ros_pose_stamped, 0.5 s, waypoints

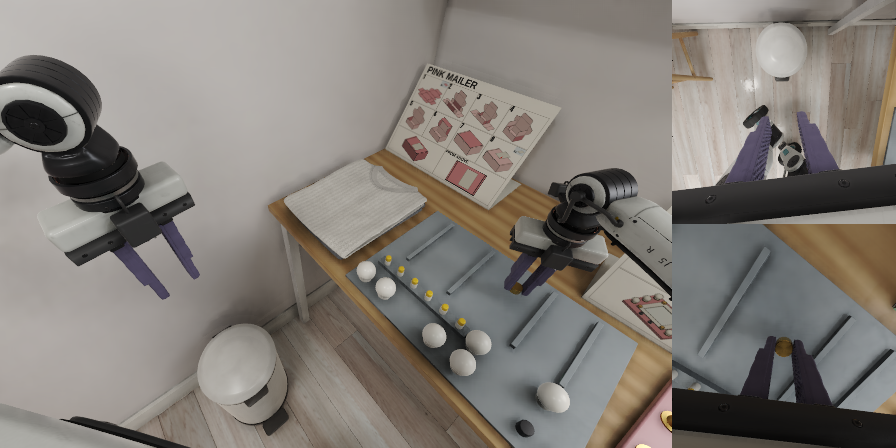R 552 -279 57, 1 0 -100, -17 -99 0, 22. L 319 303 224, 0 0 -100, 86 -51 0, 36. Base. Camera 148 19 586, 67 16 -73, 23 -97 0
right_pose: {position: {x: 0.5524, y: -0.2786, z: 0.0571}, orientation: {x: -0.996, y: 0.084, z: -0.004, w: 0.000}}
right_gripper: {position: 0.0223}
left_pose: {position: {x: 0.3194, y: 0.3025, z: 0.2238}, orientation: {x: -0.868, y: -0.497, z: 0.000, w: 0.000}}
left_gripper: {position: 0.0355}
base: {forward: 0.0000, left: 0.0000, turn_left: 0.000}

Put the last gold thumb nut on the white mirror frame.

right_pose: {position: {x: 0.5397, y: -0.3048, z: 0.0915}, orientation: {x: -1.000, y: -0.029, z: -0.001, w: -0.001}}
right_gripper: {position: 0.0001}
